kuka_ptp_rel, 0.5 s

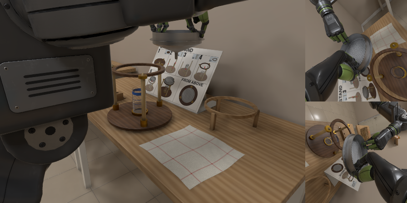R joints 98 17 -83 82 105 -55 -56, 529 91 349, 47 17 -87, -34 94 0, 0, tips 15 40 124, 25 51 126, 7 51 125, -10 43 56, -22 42 51. L joints 89 64 -66 104 103 -78 -33, 473 257 347, 19 13 -97, -33 94 6, 0, tips 15 -40 123, 24 -52 126, 5 -52 125, -10 -43 55, -22 -42 50. Torso joints 448. Base. Camera -21 -415 395, 53 76 -38, 82 -57 -1

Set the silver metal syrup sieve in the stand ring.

R: PTP_REL {A1 1.43, A2 -4.21, A3 -0.67, A4 4.14, A5 -3.56, A6 2.03, A7 8.07}
L: PTP_REL {A1 -1.53, A2 10.99, A3 2.58, A4 7.04, A5 3.91, A6 -0.29, A7 -1.30}
SET_torso({t1 -0.9})
